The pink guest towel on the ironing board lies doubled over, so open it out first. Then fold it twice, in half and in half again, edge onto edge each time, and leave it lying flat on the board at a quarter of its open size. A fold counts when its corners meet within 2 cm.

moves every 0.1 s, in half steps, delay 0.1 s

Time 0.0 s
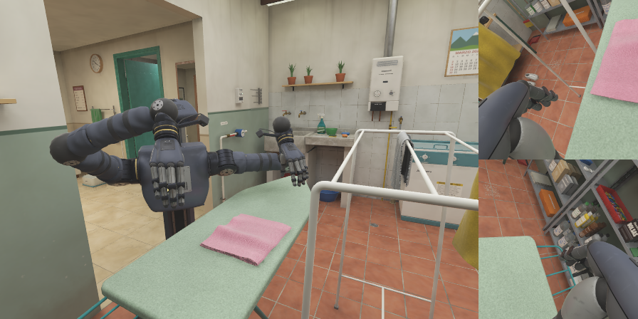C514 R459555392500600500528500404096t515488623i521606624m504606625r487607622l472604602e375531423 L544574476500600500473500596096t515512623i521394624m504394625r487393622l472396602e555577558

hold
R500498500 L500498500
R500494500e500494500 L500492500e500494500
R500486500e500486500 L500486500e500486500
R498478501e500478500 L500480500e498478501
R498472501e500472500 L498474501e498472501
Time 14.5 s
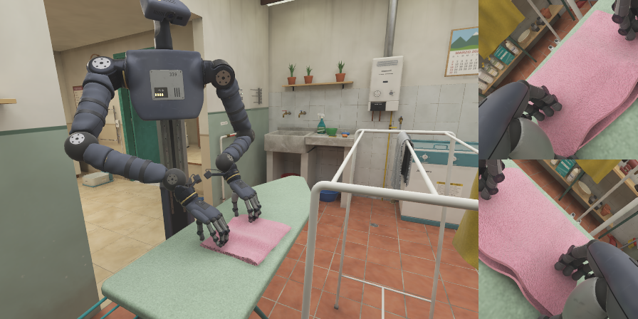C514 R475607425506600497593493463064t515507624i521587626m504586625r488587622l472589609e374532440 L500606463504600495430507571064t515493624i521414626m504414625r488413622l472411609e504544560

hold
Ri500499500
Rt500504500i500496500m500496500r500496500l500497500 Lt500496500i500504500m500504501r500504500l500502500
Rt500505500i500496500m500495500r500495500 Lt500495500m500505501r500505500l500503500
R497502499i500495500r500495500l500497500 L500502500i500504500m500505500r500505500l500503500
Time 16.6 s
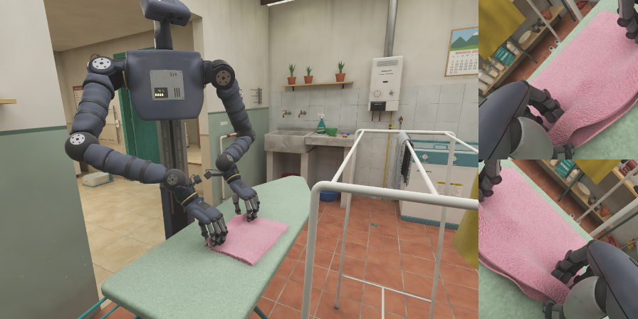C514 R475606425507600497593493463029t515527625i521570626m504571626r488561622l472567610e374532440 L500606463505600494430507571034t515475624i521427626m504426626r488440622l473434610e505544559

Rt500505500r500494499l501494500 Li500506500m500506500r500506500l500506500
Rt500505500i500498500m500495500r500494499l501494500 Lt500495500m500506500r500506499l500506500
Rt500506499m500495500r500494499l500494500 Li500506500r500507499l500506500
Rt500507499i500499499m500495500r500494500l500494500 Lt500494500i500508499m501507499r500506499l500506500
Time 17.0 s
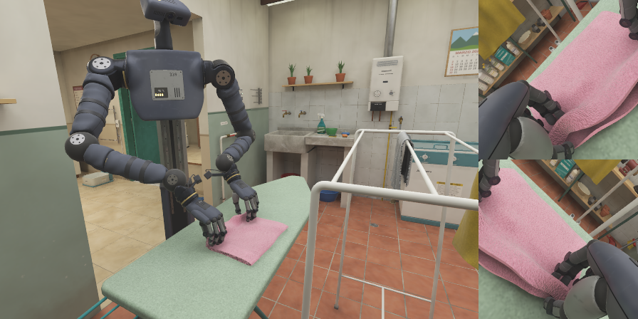C514 R475606425507600497593493463020t515531625i521567626m504566626r487555622l473559610e374532440 L500606463505600494430507571029t515474625i521430626m503429626r487445622l472441610e505544559

Rt500507499m500494499r500494500l500494500 Lt500494500i500508499m501507499r500505500l500506500
Rm500494499r500493499l500494500 Lt500495500i500508499r500505500l500506500
Rt500501499m500494499r501498499l500494499 Lt500494500i500508500m500506500l500505499
Rm500494499 Lt500493499i500502499
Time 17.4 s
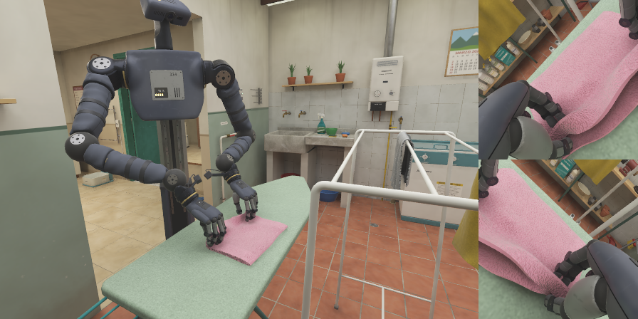C514 R475606425507600497593493464016t515533625i521566625m504562626r486551623l472552610e374532440 L500606463505600494430508571020t515469625i521434626m504434626r487452622l472448610e505544559

Rt500505499m501499499r501507499l500504500 Lt500493500m500506500
Rt500510498i500497500m501498499l500511500 Lt500494499m500507499
Rt500512497i500496499m501497498 Lt500494500m500502499
Lt500493500i500501500
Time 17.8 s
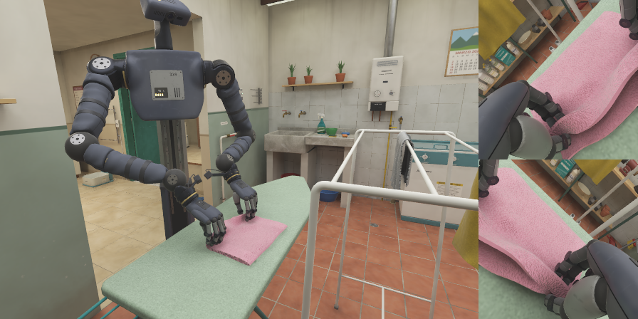C514 R475606425506600497593493464014t516536624i521566625m504562626r488557622l472556609e374532440 L500606463505600494430508571013t515464625i521434626m504436627r487453622l472451609e505544559

Lt500493500
L498504504t500491499
R497500499 L498500504t501493497i500504499m500503499r500490499l500490501
R497492499 L499492503t501489496i500507499m500505499
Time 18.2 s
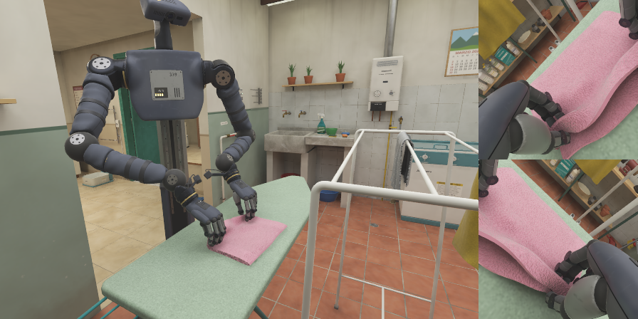C514 R475606425507600497593493463012t516537624i521566625m504562625r488558622l472560609e374532439 L500606463505600494430507571011t515460626i521433626m504436626r487451622l472451609e505544559

R498478501 L499480503t501489495i500507498
R498470501e493484486 L501472502
R498478501 L501478502
hold
